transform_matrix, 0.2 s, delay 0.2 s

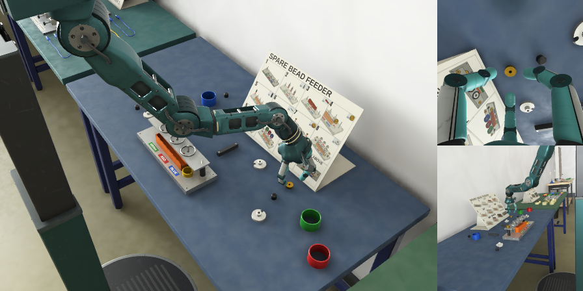R 545 -212 59, 0 0 -100, -70 72 0, 51, tips 0 -34 152, 29 17 152, -29 17 152. Base. Camera -162 -868 1078, 40 61 -69, 82 -57 -1
matrix: -0.717 -0.697 -0.004 0.545 -0.697 0.717 0.001 -0.212 0.002 0.003 -1.000 0.059; gripper: 0.051; thumb: 0.000 -0.034 0.152; index: 0.029 0.017 0.152; middle: -0.029 0.017 0.152
base: 0.000 0.000 0.000

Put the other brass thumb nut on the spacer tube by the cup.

matrix: -0.705 -0.709 -0.002 0.545 -0.709 0.705 0.000 -0.212 0.002 0.001 -1.000 0.050; gripper: 0.043; thumb: 0.000 -0.030 0.152; index: 0.025 0.015 0.152; middle: -0.025 0.015 0.152
